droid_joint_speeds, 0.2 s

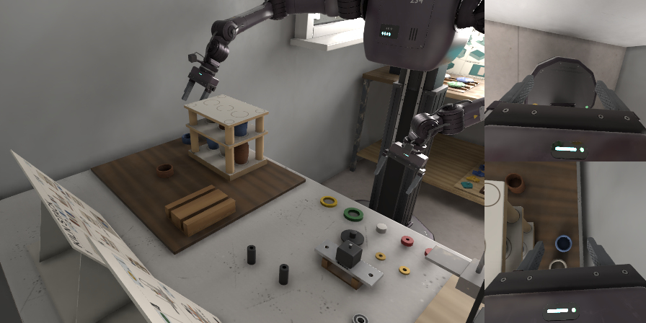R joints 68 78 -81 83 -45 -12 84, 575 -532 878, 53 -13 -84, 6 -98 19, 76. L joints -42 32 -27 124 -4 -56 49, 213 115 679, 22 -19 -96, 5 -98 20, 110. Torso joints 708. Base. Camera 1254 541 1322, -57 -66 -49, -75 66 -1

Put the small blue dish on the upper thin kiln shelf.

[0.02, -0.46, -0.53, -0.81, 0.37, 0.47, 0.56, 0.31, -0.01, 0.01, 0.00, 0.01, 0.00, 0.00, 0.00, 0.00, -0.003, 0.000, 0.000, 0.00]
